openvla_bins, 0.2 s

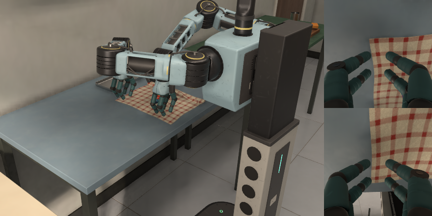R 6 7 1427, 0 88 47, 66 -36 67, 25, tips 19 -20 131, 19 21 131, -19 20 131, -19 -20 131. L -168 -62 1560, 0 88 47, 65 -35 67, 24, tips 19 21 131, 19 -20 131, -19 -20 131, -19 20 131. Base. Camera 715, 0 -88 -47

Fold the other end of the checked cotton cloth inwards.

128 136 133 128 128 128 57 128 128 128 128 128 128 128 128 128 128 128 128 129 136 133 128 128 128 55 128 128 128 128 128 128 128 128 128 128 128 128 128 128 128
